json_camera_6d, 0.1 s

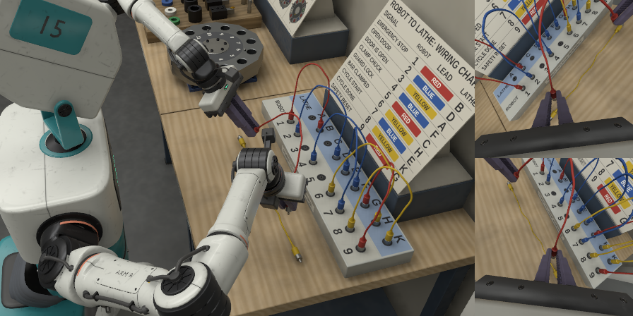R 112 101 1150, 30 34 89, 93 11 -36, 14. L 37 -75 1332, 54 61 58, -40 79 -47, 14. Base. Camera 973, 0 -72 -69
{"right": {"position": [0.112, 0.101, 1.150], "rotation": [0.219, -0.933, 0.284, 0.928, 0.109, -0.356], "gripper": 0.014}, "left": {"position": [0.037, -0.075, 1.332], "rotation": [0.741, -0.020, -0.671, -0.399, 0.790, -0.465], "gripper": 0.014}, "base": [0.000, 0.000, 0.000]}

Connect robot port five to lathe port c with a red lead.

{"right": {"position": [0.125, 0.087, 1.163], "rotation": [0.249, -0.958, 0.146, 0.902, 0.174, -0.394], "gripper": 0.000}, "left": {"position": [0.054, -0.077, 1.333], "rotation": [0.714, -0.181, -0.676, -0.298, 0.795, -0.528], "gripper": 0.000}, "base": [0.000, 0.000, 0.000]}
